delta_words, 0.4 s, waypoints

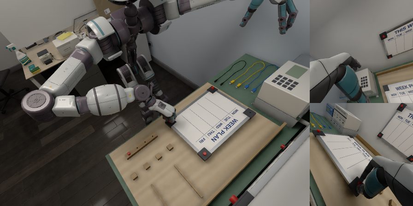R -60 813 547, 4 100 -1, 88 -3 -47, 1, tips 22 43 153, 25 73 155, 9 56 79. L 357 371 641, 0 100 0, -78 0 62, 119, tips 22 14 152, 30 -130 154, 6 -130 154. Base. Camera 891, -13 76 64, 98 18 0

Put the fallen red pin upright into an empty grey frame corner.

R right 2 down 1 tipnear 1 cw 1 close 1t503519493i503480493m500499500 L down 1 near 1 B500500500
